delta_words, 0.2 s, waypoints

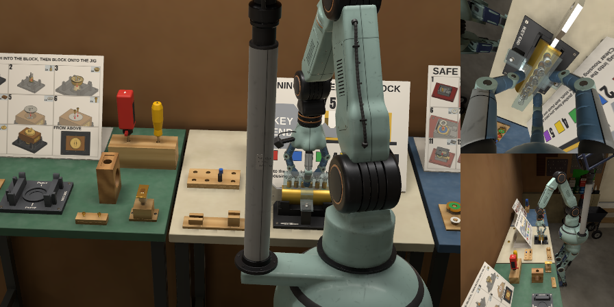R 203 1053 1595, 0 100 -7, 5 7 100, 45, tips 0 -31 146, 26 16 147, -26 16 146. Base. Camera 1163, 0 53 85, 100 -1 0

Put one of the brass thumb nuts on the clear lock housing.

R up 2 open 1t500500500i501500500m499500500
